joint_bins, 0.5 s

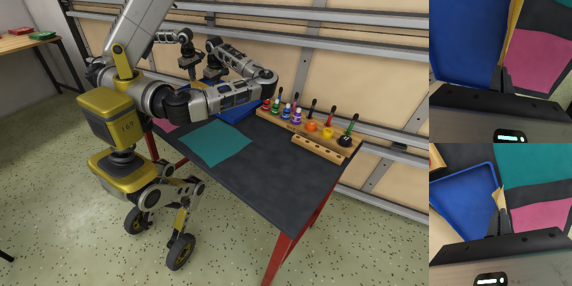R joints 95 39 -78 113 94 -98 -3, 403 -115 167, 10 5 -99, -97 21 -9, 2. L joints 106 26 -93 98 -80 89 -30, 441 62 168, 9 -3 -100, -97 21 -9, 2. Torso joints 254. Base. Camera -355 -653 648, 60 45 -66, 58 -82 -3

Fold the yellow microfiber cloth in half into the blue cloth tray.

130 121 125 130 119 138 197 10 120 118 129 87 115 124 38 9 129 128 128 128
